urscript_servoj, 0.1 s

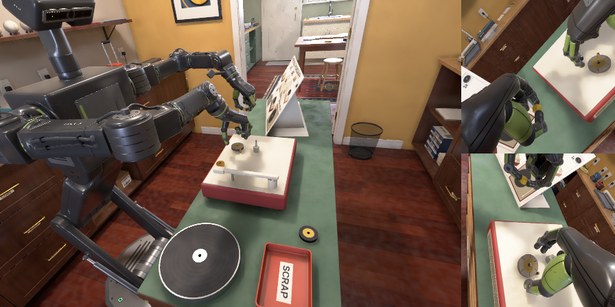R joints 92 -5 -94 85 -114 59 -132, 432 210 956, 0 -1 -100, 64 77 -1, 59, tips 15 10 124, 24 84 126, 6 84 125, -10 40 66, -21 39 59. L joints 98 91 -92 119 83 -59 16, 422 376 992, 0 -1 -100, -97 26 0, 4, tips 17 -33 106, 18 -60 108, 6 -44 65, -10 -42 58, -22 -41 52. Torso joints 403. Base. Camera 691 -486 1377, -32 77 -55, 94 32 -9
servoj([1.6108, -0.0827, -1.6412, 1.4874, -1.9897, 1.0298, -2.3036]) # right
rq_move(98) # right
set_thumb([0.015, 0.010, 0.124]) # right
set_index([0.024, 0.084, 0.126]) # right
set_middle([0.006, 0.084, 0.125]) # right
set_ring([-0.010, 0.040, 0.066]) # right
set_little([-0.021, 0.039, 0.059]) # right
servoj([1.7083, 1.5804, -1.6114, 2.0728, 1.4548, -1.0268, 0.2733]) # left
rq_move(245) # left
set_thumb([0.017, -0.033, 0.106]) # left
set_index([0.018, -0.060, 0.108]) # left
set_middle([0.006, -0.044, 0.065]) # left
set_ring([-0.010, -0.042, 0.058]) # left
set_little([-0.022, -0.041, 0.052]) # left
set_torso([0.403])
set_base([0.000, 0.000, 0.0000])

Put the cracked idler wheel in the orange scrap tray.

servoj([1.6027, -0.0817, -1.6463, 1.4862, -1.9983, 1.0246, -2.3022]) # right
rq_move(96) # right
set_thumb([0.015, 0.009, 0.124]) # right
set_little([-0.021, 0.039, 0.060]) # right
servoj([1.7078, 1.5791, -1.6117, 2.0718, 1.4545, -1.0269, 0.2741]) # left
rq_move(254) # left
set_thumb([0.017, -0.035, 0.104]) # left
set_index([0.019, -0.055, 0.106]) # left
set_little([-0.021, -0.041, 0.052]) # left
set_base([0.000, 0.000, -0.0002])
